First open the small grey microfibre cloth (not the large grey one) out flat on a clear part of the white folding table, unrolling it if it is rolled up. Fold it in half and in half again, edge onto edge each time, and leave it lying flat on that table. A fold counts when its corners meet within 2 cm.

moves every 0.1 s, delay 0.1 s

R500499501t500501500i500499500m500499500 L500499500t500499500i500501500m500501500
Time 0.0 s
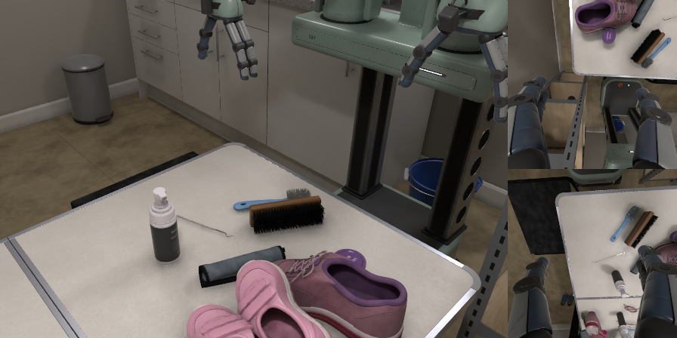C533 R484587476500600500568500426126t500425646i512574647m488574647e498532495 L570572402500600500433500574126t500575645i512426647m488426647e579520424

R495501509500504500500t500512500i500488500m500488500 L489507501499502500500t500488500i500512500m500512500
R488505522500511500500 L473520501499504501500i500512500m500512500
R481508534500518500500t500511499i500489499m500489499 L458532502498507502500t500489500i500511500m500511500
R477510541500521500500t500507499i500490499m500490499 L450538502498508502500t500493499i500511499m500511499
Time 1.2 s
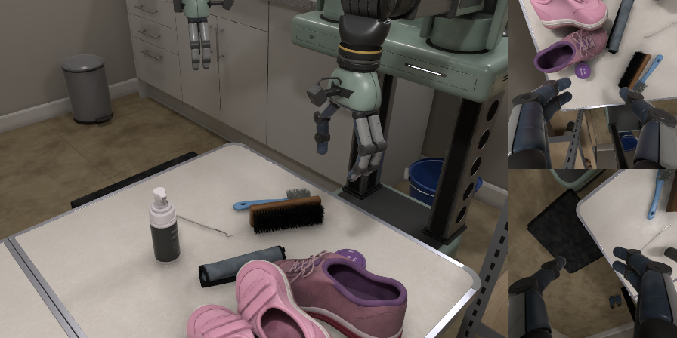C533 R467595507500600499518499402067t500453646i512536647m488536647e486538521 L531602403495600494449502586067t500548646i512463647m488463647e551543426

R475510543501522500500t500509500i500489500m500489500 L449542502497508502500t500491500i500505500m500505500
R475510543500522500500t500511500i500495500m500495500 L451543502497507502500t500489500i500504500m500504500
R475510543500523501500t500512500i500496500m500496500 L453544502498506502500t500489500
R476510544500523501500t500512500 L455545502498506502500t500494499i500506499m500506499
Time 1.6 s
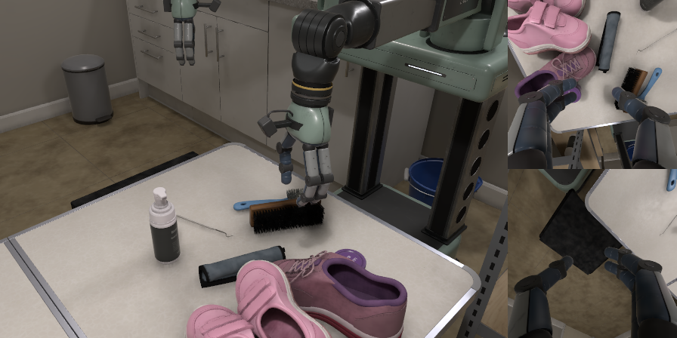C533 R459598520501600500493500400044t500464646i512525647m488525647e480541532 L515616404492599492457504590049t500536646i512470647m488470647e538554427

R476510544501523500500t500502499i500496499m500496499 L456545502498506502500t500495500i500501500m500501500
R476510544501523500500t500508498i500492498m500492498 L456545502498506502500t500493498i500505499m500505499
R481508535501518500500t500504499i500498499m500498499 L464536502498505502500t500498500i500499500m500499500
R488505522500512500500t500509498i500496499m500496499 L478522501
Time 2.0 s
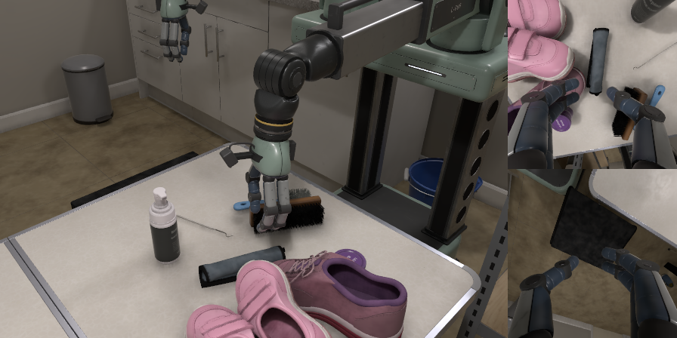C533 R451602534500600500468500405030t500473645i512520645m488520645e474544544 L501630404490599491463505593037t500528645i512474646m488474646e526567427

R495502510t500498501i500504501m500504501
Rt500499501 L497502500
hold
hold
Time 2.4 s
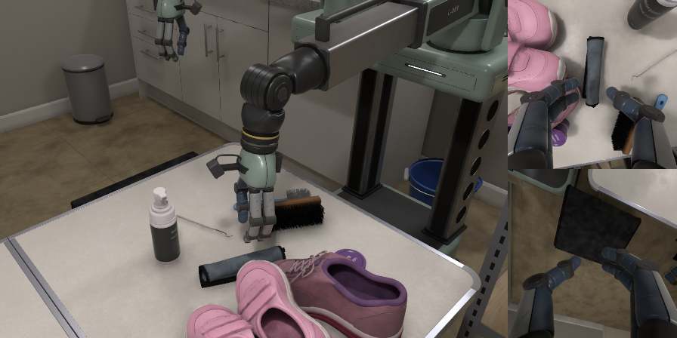C533 R449603538500600500461500408031t500475645i512522646m488522646e472545548 L497634404489599490465506593040t500529645i512472646m488472646e521572428

hold
hold
L501498500
R500498500
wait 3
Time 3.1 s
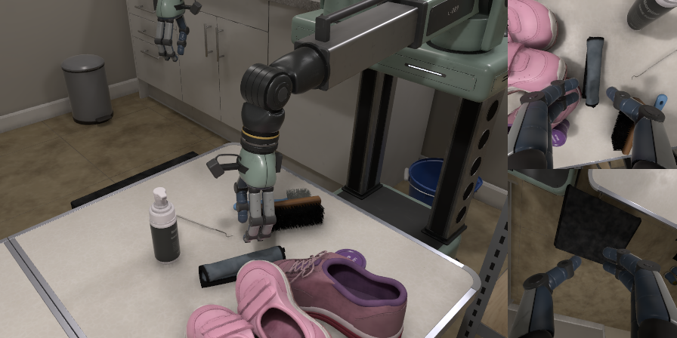C533 R449603538500600500461500408031t500475645i512523646m488523646e472545548 L497634404489599490465505593040t500529645i512472646m488472646e522572428

R501499500 L500501500
L499511500
L497524499500499500500
L496533499
L496537499500498500500
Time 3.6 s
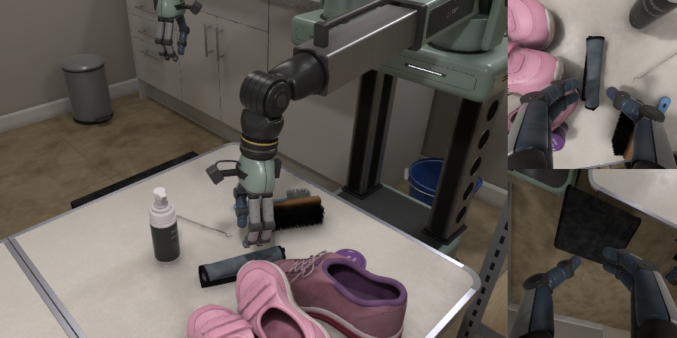C533 R449602538500600500461500408031t500475645i512523646m488523646e472545548 L496638404489599490464505593040t500529645i512472646m488472646e521574428

L496533499
R500499500 L497530499
L497525498
L498522498
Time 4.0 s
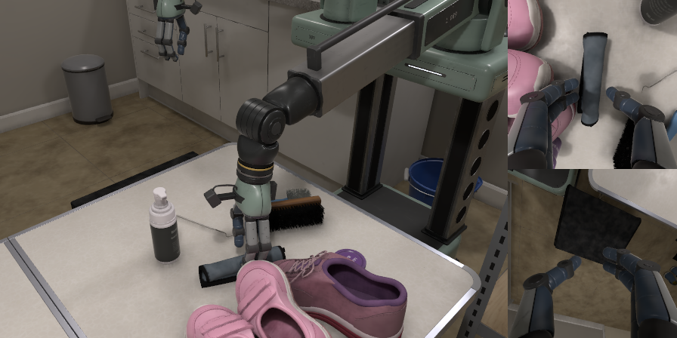C533 R449602538500600500461500408031t500475645i512523646m488523646e472545548 L495649404489599490463505593040t500529645i512472646m488472646e520584427

L499515498
hold
Li500499500
hold
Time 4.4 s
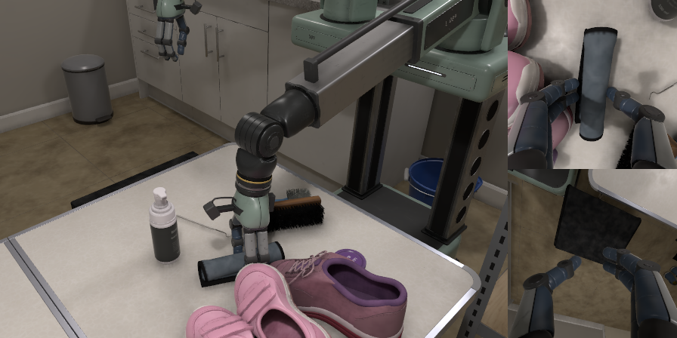C533 R449602538500600500461500408031t500475645i512523646m488523646e472545548 L494654403489599490463506593040t500529645i512472646m488472646e519589427

hold
Li500498501m500499501
Lt500489500i500511500m500511500
hold
Lt500488500i500512500m500512500
Lt500496499i500503499m500503499
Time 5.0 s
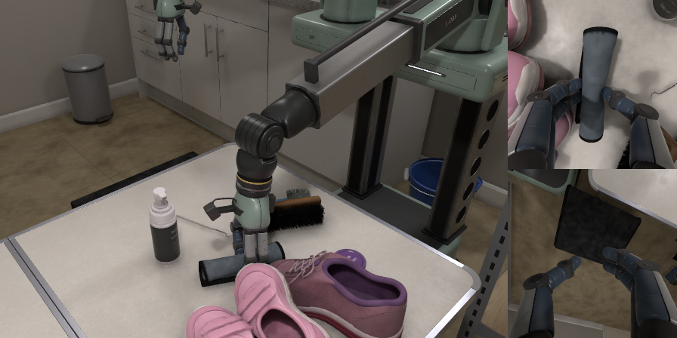C533 R449603538500600500461500408031t500475645i512523646m488523646e472545548 L495654403489599490463506593023t500521645i512481647m488480647e519589427

Lt500488496i500509497m500510497
Lt500480491i500516494m500516494
Lt500479490i500517493m500518493
Lt500485493i500513495
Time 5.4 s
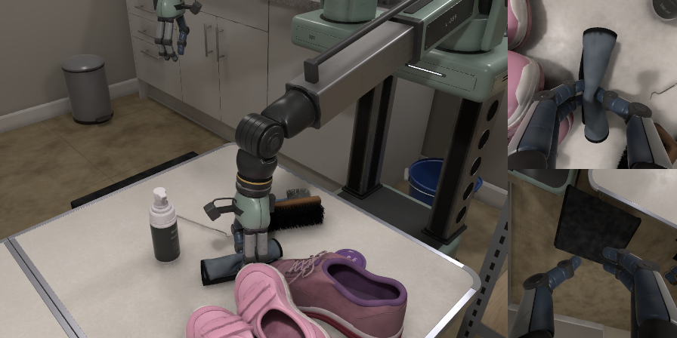C533 R449602538500600500461500408031t500475645i512523646m488523646e472545548 L495654403489599490463506593002t500509642i512490644m488489644e519589426

Lt500487494i500511496m500511496
Lt500488495i500510497m500510497
L500497500t500489495i500509497
L500492501t500490496m500509497
L501486501t500491496i500508497m500508497
L502480502t500492497i500506498m500507498
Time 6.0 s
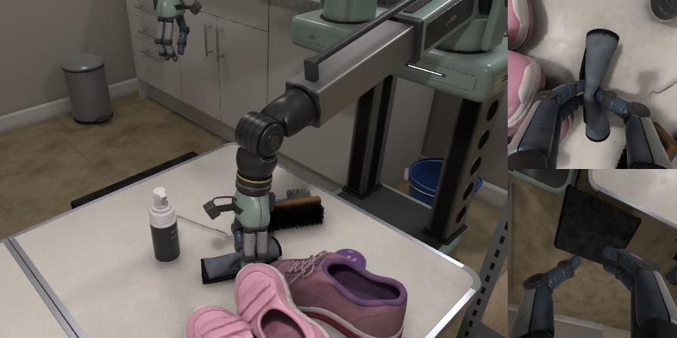C533 R449602538500600500461500408031t500475645i512523646m488523646e472545548 L494653403489599490463506593002t500509643i512490645m488490645e519588427

L504475504t500494498m500506498
L506470505i500505499m500505498
L506467506t500495498m500505498
L507466506t500496499i500504499m500504499
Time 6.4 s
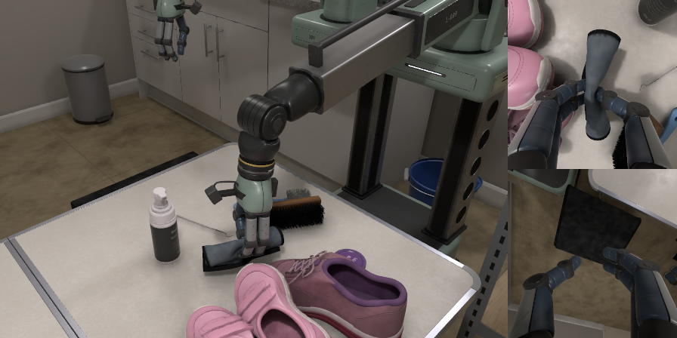C533 R449602538500600500461500408031t500475645i512523646m488523646e472545548 L496645404489599490463506593002t500509644i512490645m488490646e520582428

L506471505t500497499i500503499m500503499
L504481504t500498499i500502499
Lt500499500i500501500m500502500
Lt500500501m500501500
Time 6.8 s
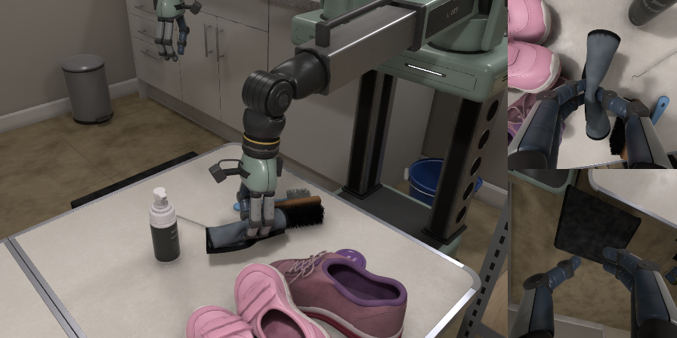C533 R449602538500600500461500408031t500475645i512523646m488523646e472545548 L497637406489599490463506593003t500510644i512490646m488490646e522575429

Li500501500
Li500501500
hold
hold
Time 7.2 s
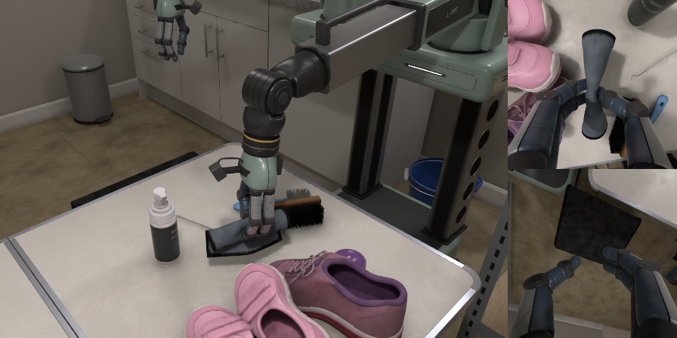C533 R449602538500600500461500408031t500475645i512523646m488523646e472545548 L497637406489599490463505593005t500511645i512489646m488489646e522574430

Lt500500499m500501500
Lt500500499
Lt500501500
hold
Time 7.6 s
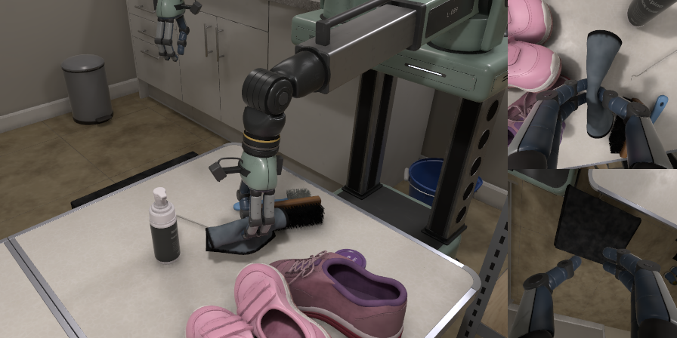C533 R449602538500600500461500408031t500475645i512523646m488523646e472545548 L497637406489599490463505593005t500512645i512489646m488489647e522574430

Lt500499500
Lt500499500
hold
hold
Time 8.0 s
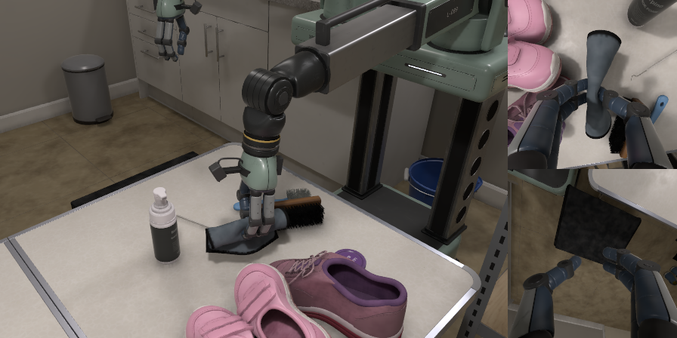C533 R449602538500600500461500408031t500475645i512523646m488523646e472545548 L497637406489599490463505593005t500512645i512490646m488489647e522574430

hold
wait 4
L500498502500501500500
L494493515500508500500
L488487530500516500500
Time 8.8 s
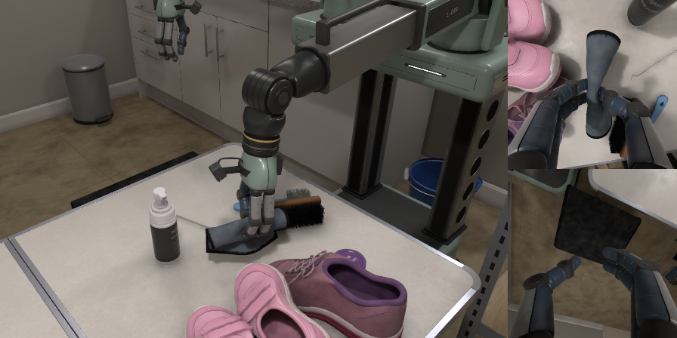C533 R449602538500600500461500408031t500475645i512523646m488523646e472545548 L497637406489599490464505593005t500512645i512490646m488489647e522574430

L483483542500522500500
L481483547500525500500
L480487546500525500500
L478492544501526500500
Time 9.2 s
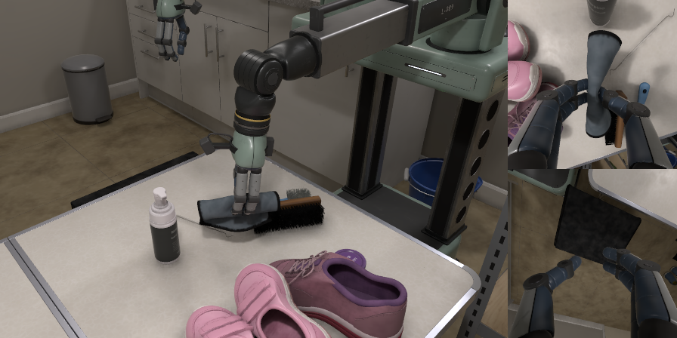C533 R449602538500600500461500408031t500475645i512523646m488523646e472545548 L492632419487599492486506599005t500512645i512490646m488489647e520570438

L477496542501526500500
L476499541501526500500
L476501540500526500500
L476502539500526500500
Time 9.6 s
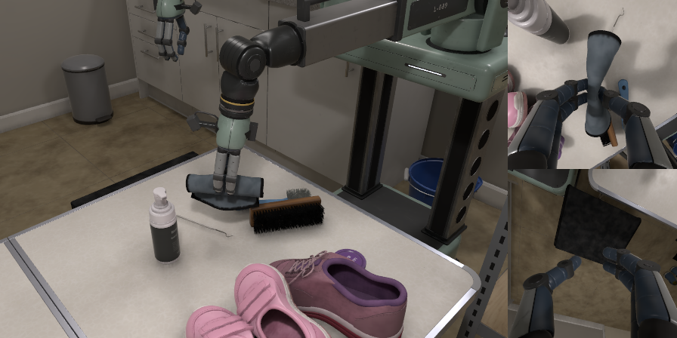C533 R449602538500600500461500408031t500475645i512523646m488523646e472545548 L485631433486599497514505599005t500512645i512490646m488490647e515569448

L476503539500525500500
L475503539501525500500
L475504539501525500500
L475505540501525500500
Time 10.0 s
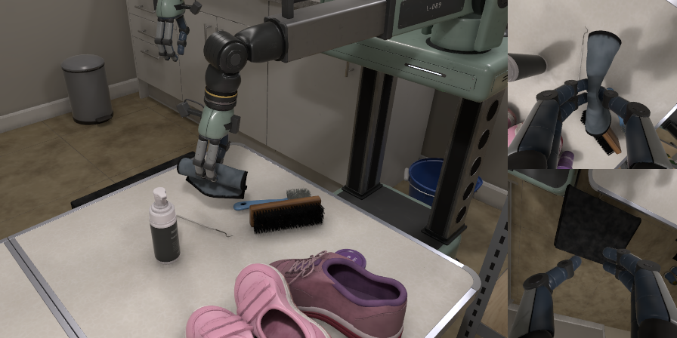C533 R449602538500600500461500408031t500475645i512523646m488523646e472545548 L477632445486599501541505591005t500512645i512490646m488490647e508570456

L476511541500524501500
L477518541500522501500
L479525540500520501500
L483530538500517500500
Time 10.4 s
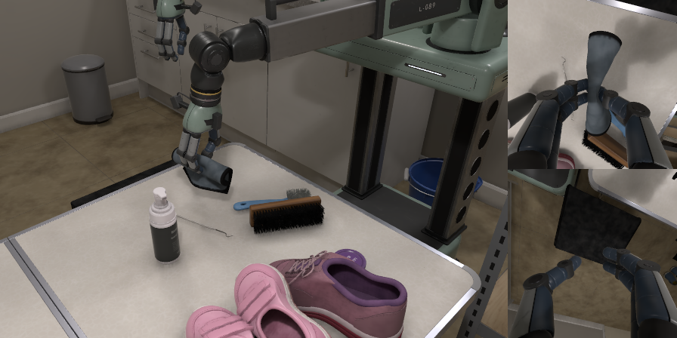C533 R449602538500600500461500408031t500475645i512523646m488523646e472545548 L469636458486599505563505577005t500512645i512490646m488490647e501573465

L492531532500512500500
L501529527500507500500
L510525522
L515520520
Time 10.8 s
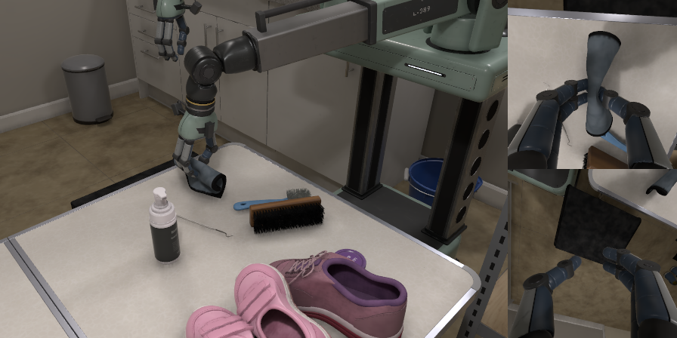C533 R449603538500600500461500408031t500475645i512523646m488523646e472545548 L467646468487599506573505568005t500512645i512490646m488490647e497581473

L519516519
L520513517
L515508513
hold
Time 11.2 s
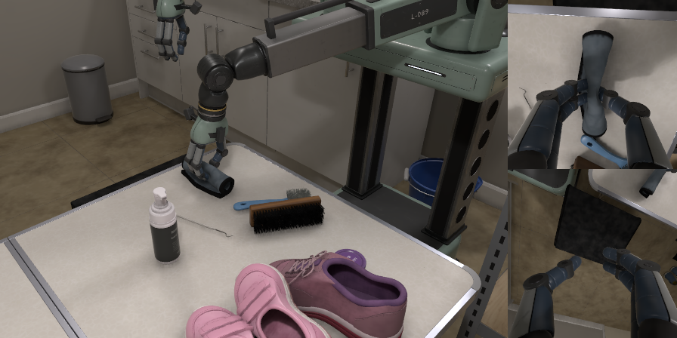C533 R449602538500600500461500408031t500475645i512523646m488523646e472545548 L472652474487599507573505568005t500512645i512490646m488490647e503586479

hold
L501500500500501500500
hold
hold
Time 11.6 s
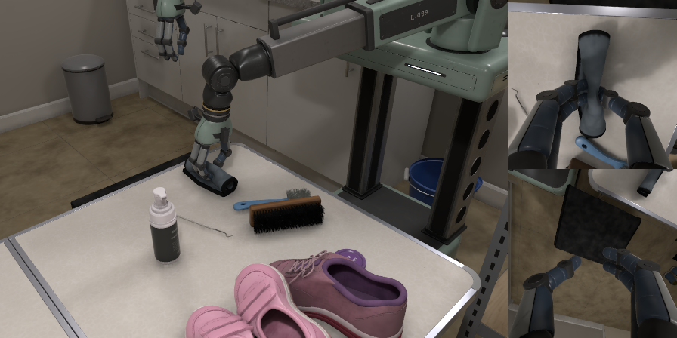C533 R449602538500600500461500408031t500475645i512523646m488523646e472545548 L474652476487599507573505568005t500512645i512490646m488490647e505587480

L500499500
L504499503t500502500i500498500m500498500
L510498509t500510501i500489501m500489501
L516498515t500520500i500480500m500480500
L520498519t500521500i500479500m500479500
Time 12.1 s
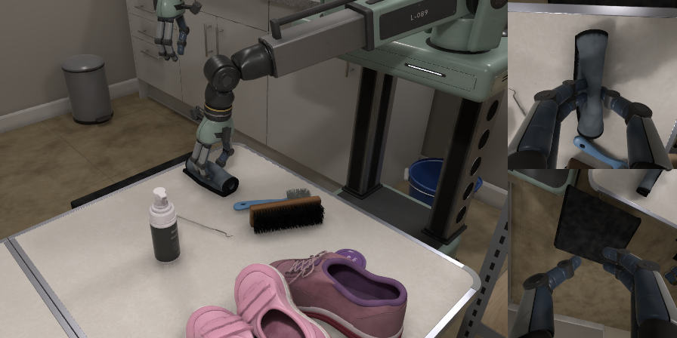C533 R449603538500600500461500408031t500475645i512523646m488523646e472545548 L475652477487599507574505567016t500517646i512484647m488484647e506587481

L523499521
L525499522i500492500
L527499524
L528499525
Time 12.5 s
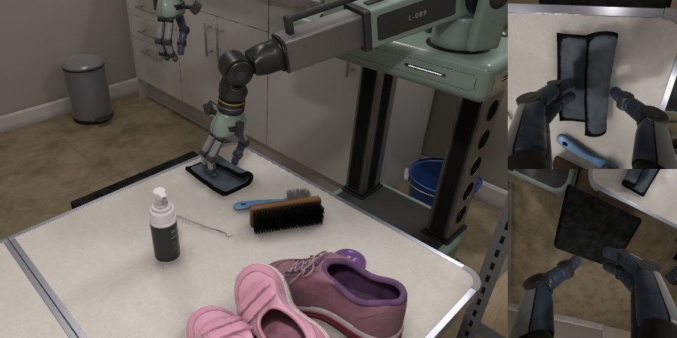C533 R449602538500600500461500408031t500475645i512523646m488523646e472545548 L482652484487599506574506567052t500535646i512467647m488467647e513586487

L528498526
L529498526
L528495525
L527491523
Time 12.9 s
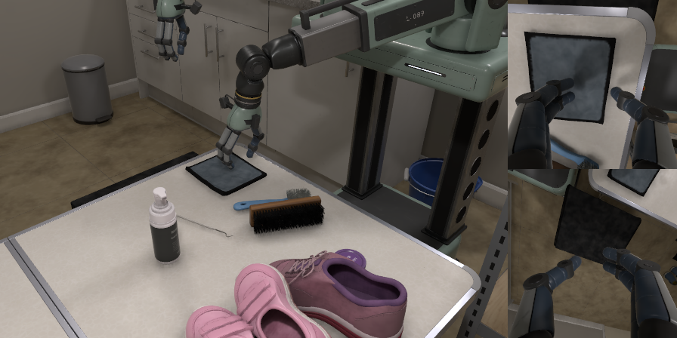C533 R449602538500600500461500408031t500475645i512523646m488523646e472545548 L491652492487599506574506567052t500536646i512466647m488466647e522586494

L527484516
L527476506
R501500499 L528470494
R502501496 L529465482
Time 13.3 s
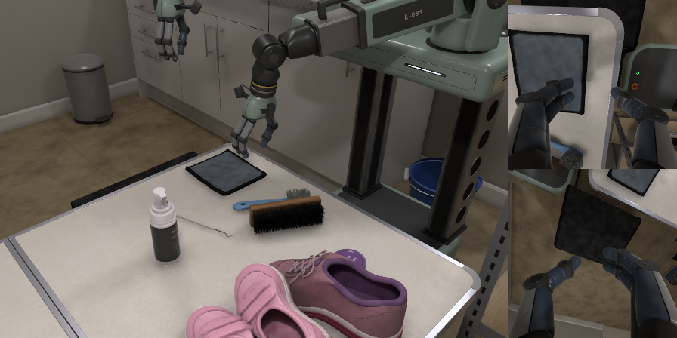C533 R449602538500600500461500408031t500475645i512523646m488523646e472545548 L500647496486599506574506567052t500536646i512466647m488466647e531582499

R506506489500502501500 L531465471
R512513477500506500500 L534467462
R519521465500509500500 L537470456
R524527455500511500500 L539472452
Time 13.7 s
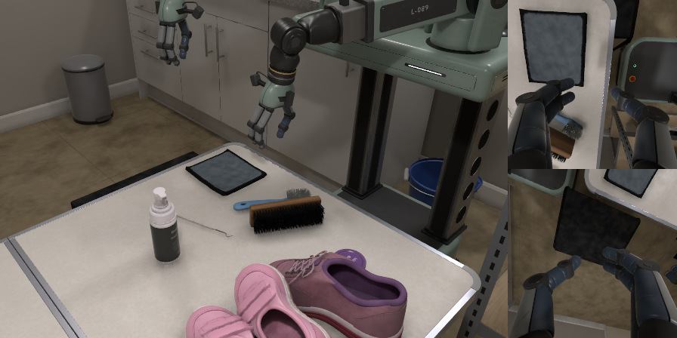C533 R451605534500600500458500409031t500475645i512523646m488523646e473547546 L510636487486599507574506567052t500536646i512466647m488466647e540573494

R527531449500512500500 L539474450
R528532447500513500500 L539474449
R529533447500513500500 L540474449
R529533447500513500500 L540474450
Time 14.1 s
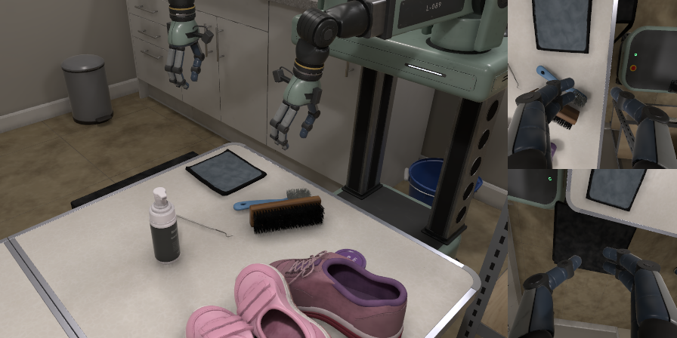C533 R459615518500600500447500415031t500475645i512523646m488523646e479554534 L522628472486599507574506567052t500536646i512466647m488466647e550567482

R530532448500512500500 L540474450
R531531450499512500500 L539475450
R532530453499510500500 L539474449
R532530455499510500500 L539475449
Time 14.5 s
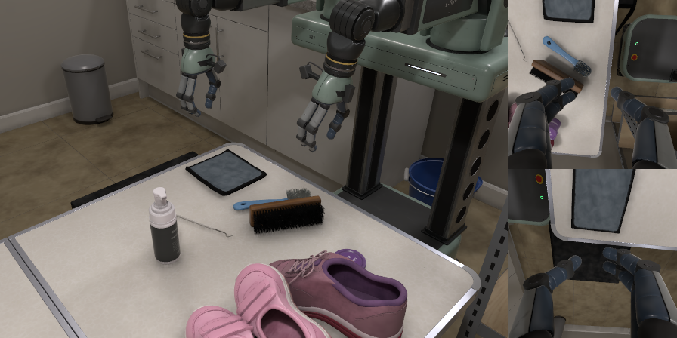C533 R469625502500600501436501424031t500475645i512523646m488523646e486563520 L535620456486599507574506567052t500536646i512466647m488466647e560560470

R533529456499509500500 L540474449
R533529457499509500500 L540474450
R528524464500507500500 L533478458
R518515477 L521486473
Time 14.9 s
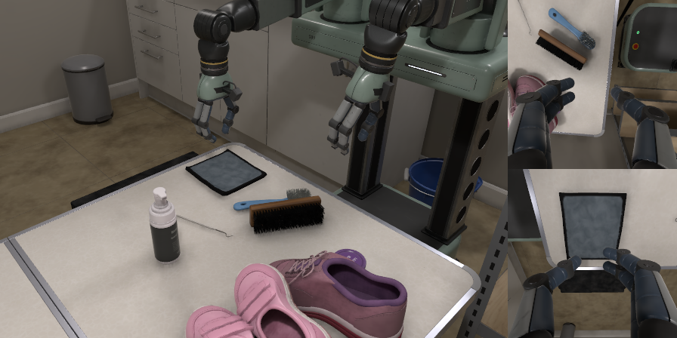C533 R479635488500600500428500431031t500475645i512523646m488523646e494571508 L547611439486599507574505567052t500536646i512466647m488466647e569554457

L510493487
hold
hold
hold
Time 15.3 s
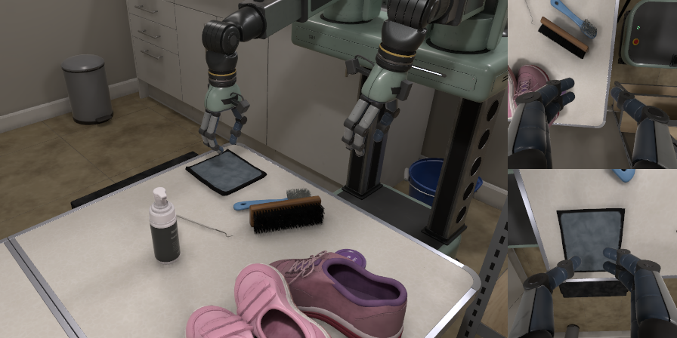C533 R482638483500600501426500432031t500475645i512523646m488523646e498574503 L551609434487599507574505567052t500536646i512466647m488466647e573551451

R500512502499497500500
R501524503499493500500
R501533504500491500500
R501533504500491500500
R501530503
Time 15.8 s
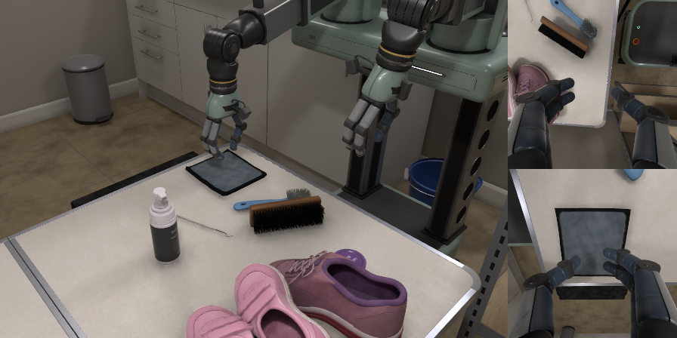C533 R483644484500600500430500429031t500475645i512523646m488523646e498578504 L551609434487599507574505567052t500536646i512466647m488466647e573551451

R501525503500496500500
R501522502
R500518501
R500513500
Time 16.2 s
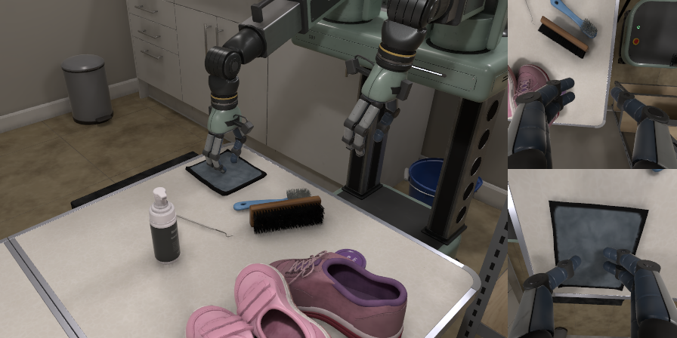C533 R483653485500600500434500425031t500475645i512523646m488523646e498586504 L551609434487599507574505567052t500536646i512466647m488466647e573551451

hold
R500502500
hold
Ri500501501m500501501
hold
Rt500504501i500496501m500496501
Rt500504500
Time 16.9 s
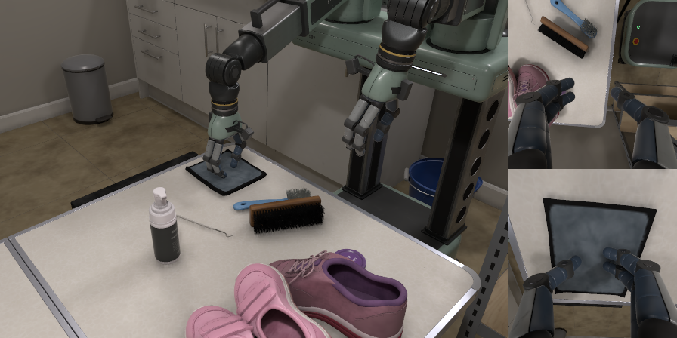C533 R483656485500600500435500424031t500475645i512523646m488523646e498588504 L551609434487599507574505567052t500536646i512466647m488466647e573551451

Rt500505500i500495500m500495500
Rt500506500i500494500m500494500
Ri500494500m500494500
Rt500505500i500495500m500495500
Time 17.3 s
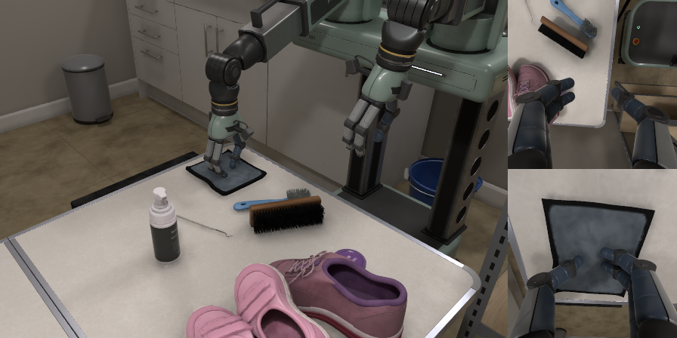C533 R483655485500600500435500424022t500480645i512519647m488519647e498588504 L551609434487599507574505567052t500536646i512466647m488466647e573551451

Rt500505500i500495500m500495500
Rt500505500i500495500m500495500
Rt500505500i500495500m500495500
Rt500505500i500495500m500495500
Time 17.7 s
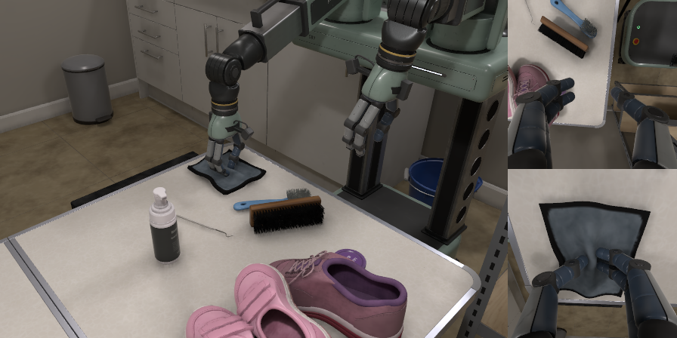C533 R483655485500600500435500424010t500486646i512513647m488513647e498588504 L551609434487599507574505567052t500536646i512466647m488466647e573551451

Rt500505500i500495500m500495500
Rt500505500i500495500m500495500
Rt500501500i500495500m500494500
Ri500494499m500494499
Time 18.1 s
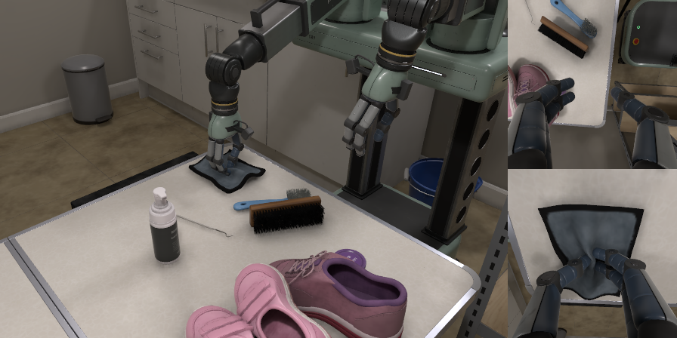C533 R483655485500600500435500424003t500489646i512508647m488509647e498588504 L551609434487599507574505567052t500536646i512466647m488466647e573551451

Rt500501499i500494499m500498499
Ri500494499
Rt500511496i500493497m500492497
Rt500519491i500487493m500485493
Rt500526486i500482490m500480490
hold
